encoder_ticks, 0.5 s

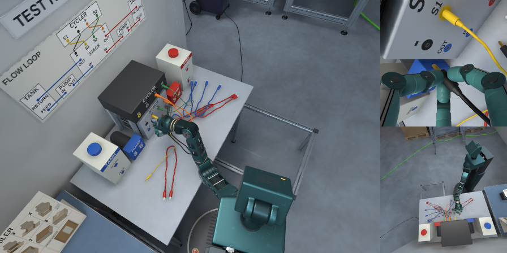R joints -44 42 106 36 -71 163, 427 498 998, 14 66 -74, -16 -72 -68, 8, tips 0 -9 148, 13 7 151, -12 7 151. Torso joints 510. Base. Camera -106 102 2055, 47 18 -86, 25 -96 -6
1547,2530,3255,2453,1237,3899,8,0,-9,148,13,7,151,-12,7,151,510,0,0,2048

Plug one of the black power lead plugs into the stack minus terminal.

1521,2531,3188,2416,1300,3878,6,0,-5,146,-15,-2,133,16,-2,133,510,0,0,2048
